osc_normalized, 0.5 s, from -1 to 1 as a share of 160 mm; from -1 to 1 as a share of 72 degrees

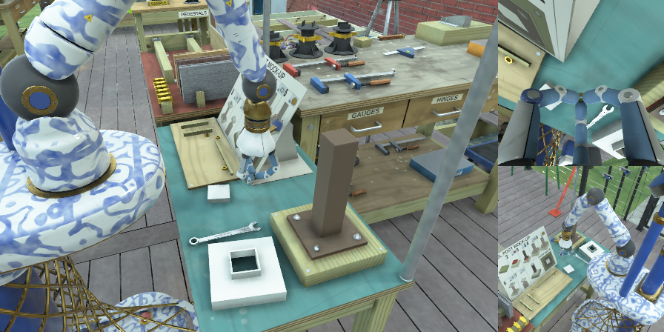R 444 43 829, -4 4 -100, 6 -100 -4, 8, tips 0 -12 132, 10 6 132, -10 6 132. Base. Camera 224 -611 1349, 25 78 -57, 95 -31 -2

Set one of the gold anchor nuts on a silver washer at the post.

[0.612, -0.375, 0.056, 0.003, 0.037, 0.068, 1.00, 0.000, 0.000, 0.000, 0.000, 0.000, 0.000, 0.000, 0.000, 0.000, 0.000, 0.000, 0.000]
